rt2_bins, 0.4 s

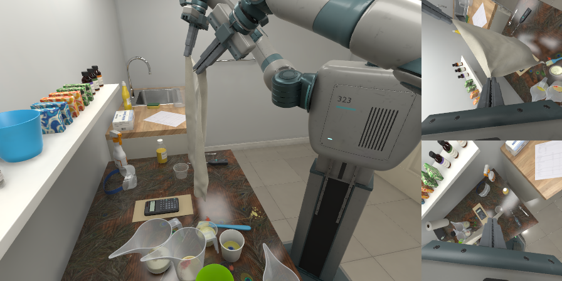R 77 -689 1400, 31 -13 -94, -95 3 -32, 2. L 328 -439 1398, 0 -74 -68, -4 68 -74, 3. Camera 862 -38 1508, -73 -50 -46, -56 83 0

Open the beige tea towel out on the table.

0 129 127 115 132 140 130 245 130 124 103 127 126 127 255
